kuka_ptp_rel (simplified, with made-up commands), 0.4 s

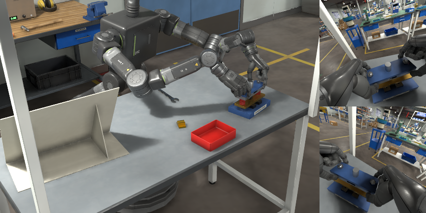R joints 82 22 -56 75 50 -68 54, 702 -63 94, 6 39 -92, 100 -5 4, 26, tips 15 21 124, 14 81 126, 6 45 64, -10 42 57, -22 42 52. L joints 77 15 -41 70 45 -73 39, 709 60 93, 2 -38 -93, -100 4 -4, 21, tips 16 -30 122, 12 -86 125, 6 -45 63, -10 -42 56, -22 -42 51. Torso joints 179. Base. Camera 1407 -1534 909, -54 69 -47, 80 60 -4

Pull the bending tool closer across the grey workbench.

R: PTP_REL {A1 -0.71, A2 2.26, A3 -0.61, A4 4.81, A5 0.93, A6 -1.13, A7 1.75}
R: GRIP(8.9)
R: SET_thumb({thumb_x 0.6, thumb_y 8.7, thumb_z -1.5})
R: SET_index({index_x 1.4, index_y -8.3, index_z -2.3})
R: SET_middle({middle_x 0.0, middle_y -0.1, middle_z 2.1})
R: SET_ring({ring_x 0.4, ring_y -1.3, ring_z 1.7})
R: SET_little({little_x 0.3, little_y -1.0, little_z 1.6})
L: PTP_REL {A1 -2.39, A2 1.91, A3 0.28, A4 6.78, A5 -1.13, A6 -2.47, A7 4.22}
L: GRIP(6.9)
L: SET_thumb({thumb_x -0.3, thumb_y -0.3, thumb_z -0.4})
L: SET_index({index_x -0.2, index_y -0.8, index_z 0.3})
SET_base({forward 0.1, left 0.1, turn_left 0.04})
